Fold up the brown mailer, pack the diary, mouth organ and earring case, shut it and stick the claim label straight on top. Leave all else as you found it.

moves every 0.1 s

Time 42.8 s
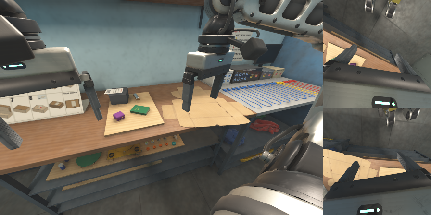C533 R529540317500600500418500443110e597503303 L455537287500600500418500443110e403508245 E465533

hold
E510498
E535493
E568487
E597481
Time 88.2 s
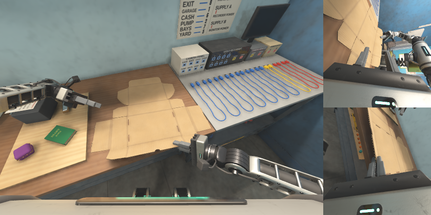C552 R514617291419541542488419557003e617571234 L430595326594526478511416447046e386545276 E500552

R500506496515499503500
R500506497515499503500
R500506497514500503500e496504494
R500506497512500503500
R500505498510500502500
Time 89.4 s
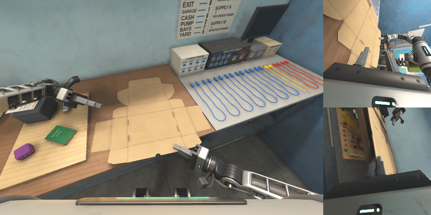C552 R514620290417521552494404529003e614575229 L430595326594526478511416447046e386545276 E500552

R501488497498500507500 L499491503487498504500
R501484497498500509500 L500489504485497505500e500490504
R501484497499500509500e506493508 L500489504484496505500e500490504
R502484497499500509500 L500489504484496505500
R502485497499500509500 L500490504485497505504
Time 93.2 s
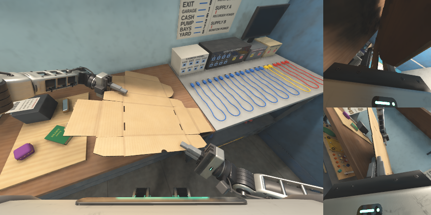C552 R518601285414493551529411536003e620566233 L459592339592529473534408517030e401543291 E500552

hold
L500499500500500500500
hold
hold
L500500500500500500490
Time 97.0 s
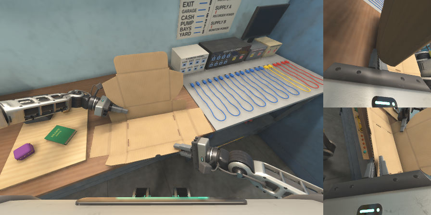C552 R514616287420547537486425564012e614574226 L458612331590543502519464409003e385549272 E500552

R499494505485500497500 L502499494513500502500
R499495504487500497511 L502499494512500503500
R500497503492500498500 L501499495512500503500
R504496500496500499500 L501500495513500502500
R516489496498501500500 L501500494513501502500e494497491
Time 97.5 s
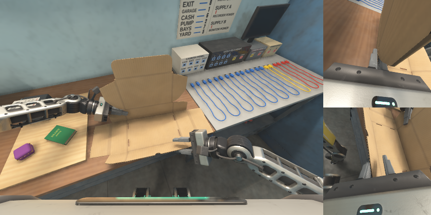C552 R515613289422558525483443580032e613576231 L459611327588546514520490403003e381548266 E500552

R527481495497501500500 L501500494513501502500
R530480498493504499500 L501501494512500503500
R527483504489507498497 L501501494512500502500
R523488508487509498500 L501501495510501502500
R520490511486509498497 L500501496508501502500
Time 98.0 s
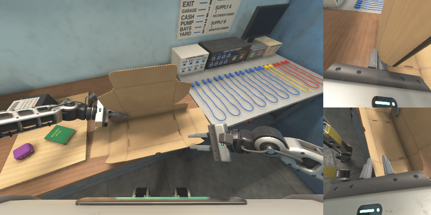C552 R529604290426564523490456589029e625556232 L460610324586545523520512403003e378547260 E500552

R518491512486509498500 L500501497507500501500
R518491512486510498497 L500501497507500501500
R519491511486510498500 L500501497507500501500
R519491511486510498500 L501501497507500502500
R518491510486510497500 L501502497507501502500
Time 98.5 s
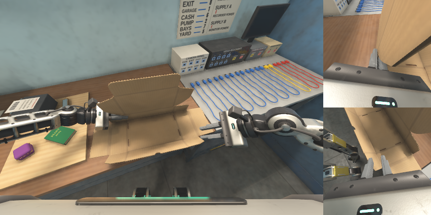C552 R540598296433572518507483598023e628549236 L460611323585544530520526405003e377548257 E500552

R518491510486509497495 L500502497507501501500
R518491511486509498500 L500502497507500501500
R516492512486510498497 L500502497507500501500
R511493514486510498500 L500502497507500501500
R507494517486510498500 L500502497506500502500
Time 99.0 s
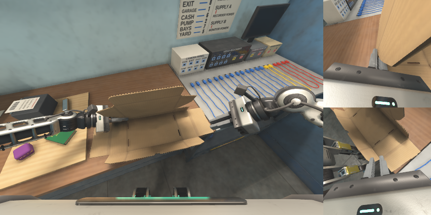C552 R548593302438578509525509596015e627550241 L460611321584542535519539410002e376550253 E500552

R502495520486510497500 L500502497506500502500
R497497522486509497495 L500502497507501501500
R492499524487509498500 L500502497507501501500
R488500526487510498500 L500502497507500501500
R485500527486510497500 L501503497507500501500
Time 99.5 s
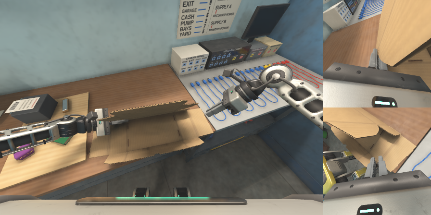C552 R546592315443582498543532584010e617563258 L460612319582539541517551416002e376552250 E500552

R483500528486510497500 L501503497506500501500
R483500529486510498500 L501503497506501501500
R483500529486510498496 L501503497506501501500
R483500529487510497500 L501503497506500501500
R482501527487509497495 L501503497507500501500e503511489
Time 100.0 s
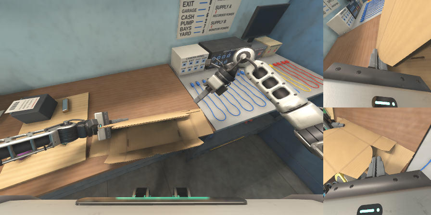C552 R537592331445582486559550563002e602566279 L461613318581536546516562423002e376555246 E500552

R479503523487510498500 L501503497507500501500e504512489
R474506517487510498500 L501503497506501501500e504510490
R467510507488509498500 L501503498506501501500
R462514498489508498500 L501503498506500501500
R460517491490507498500
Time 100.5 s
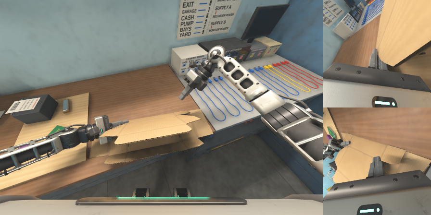C552 R520597337445580475570560538000e586567290 L461615317581532549513572431002e378561240 E500552

R460518487492506499500
R461519485493506499500
R462518485493506499500
R462518484493505499500e477514498
R465517485494505499500e477513497
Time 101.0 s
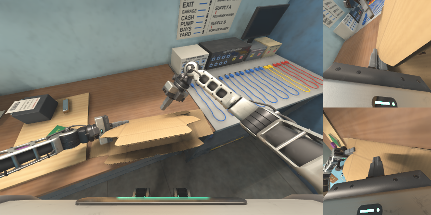C552 R501606330444577469575563522000e573573290 L461615317581532550513572432002e378561240 E500552

R478510491496503500500e486507498
hold
R500500500500500500500
hold
hold
R501502498500501500500
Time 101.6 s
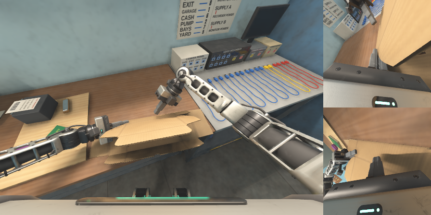C552 R493610327444576468576563516000e570575289 L461615317581532550513572432002e378561240 E500552

R502504495
R502505494500501500500
R501505495 L500500500501500500523
R501504497
L501500500500500499518
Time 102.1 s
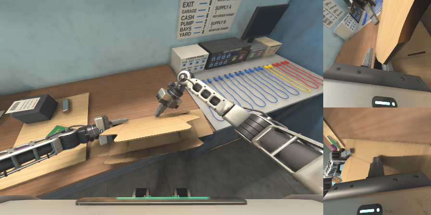C552 R494612324443576469576563515000e572577287 L461615316581532550513572432024e378561240 E500552

R501502498
L500499500
R501502498 L498499500e500502495
R500503498 L496498498e500501493
L490496493e497495489
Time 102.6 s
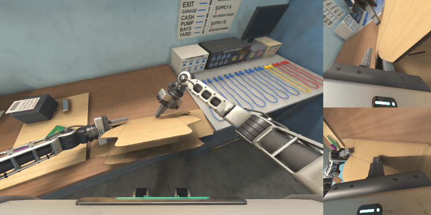C552 R494612324443576469576563515000e572577287 L460615316581531550514572432029e378561238 E500552

R500503498 L482494489500500500505e494489484
L475491485e492484479
R500502499 L471488483e492479476
L471488483500500500497e493479477
L473489483e495481478
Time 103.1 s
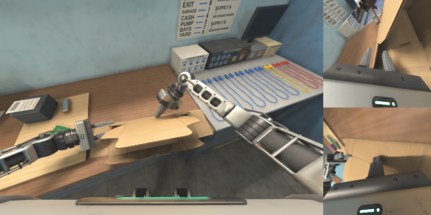C552 R494612324443576469576563515000e572577287 L446609308581532550513572432031e374552227 E500552

R500502499 L477490485e498484480
R500503499 L480492488e500489481
R500504497 L486495492
R501506496
R501507495
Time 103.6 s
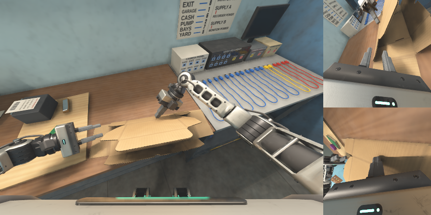C552 R494612323443576469576564515000e573578286 L438605302581532550513572432031e374546219 E500552

R501509494 L500500500
R501511493
R502513492
R502515492
R502517494
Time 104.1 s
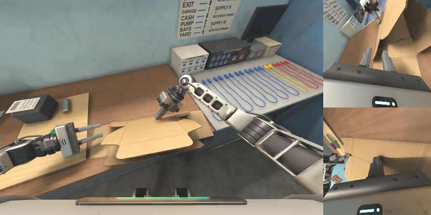C552 R494614321441575469575565515000e574579285 L438605302581532550514572432031e374546219 E500552

R502519494
R502520493
R502522493
R502523492
R502524492
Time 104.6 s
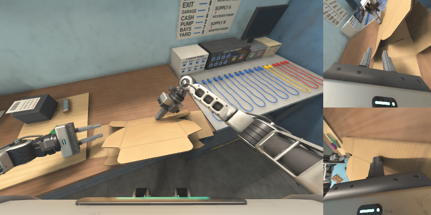C552 R494614321440574469574566514000e575580285 L438605302581532550514572432031e374546219 E500552

hold
hold
hold
hold
hold
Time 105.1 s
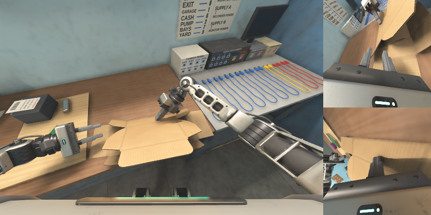C552 R494615321440574469574566514000e575580284 L438605302581532550514572432031e374546219 E500552

hold
L500501502
hold
hold
hold
